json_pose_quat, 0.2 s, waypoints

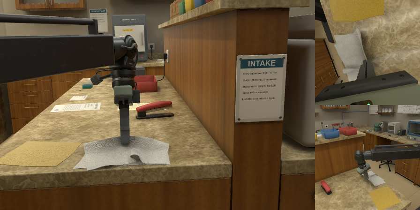R 486 713 929, -1 -27 -96, 0 96 -27, 2. Camera 523 -134 1207, 6 98 -21, 100 -7 -3
{"arm": {"position": [0.486, 0.713, 0.929], "rotation": [0.003, 0.001, -0.991, 0.135], "gripper": 0.002}}

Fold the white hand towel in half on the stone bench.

{"arm": {"position": [0.486, 0.726, 0.926], "rotation": [0.001, 0.001, -0.994, 0.109], "gripper": 0.000}}
